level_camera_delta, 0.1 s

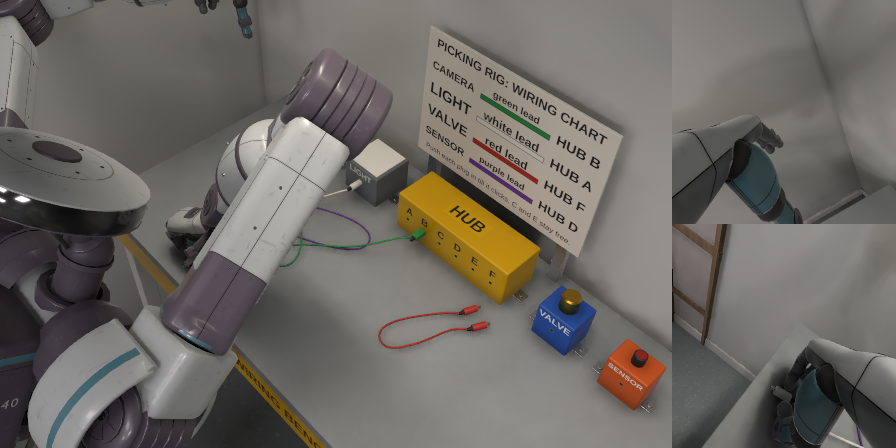R -295 1209 997, -1 100 1, -74 -1 67, 9, tips 24 37 133, 26 78 135, 9 55 93. L -243 932 1465, 1 100 1, 66 0 -75, 119, tips 22 14 152, 30 -130 154, 6 -130 154. Base. Camera 1209, 0 74 67, 100 0 0

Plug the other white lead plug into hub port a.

R500500500500500500495t500502500i500495500m500499500 Li500500500m500500500 B500500500
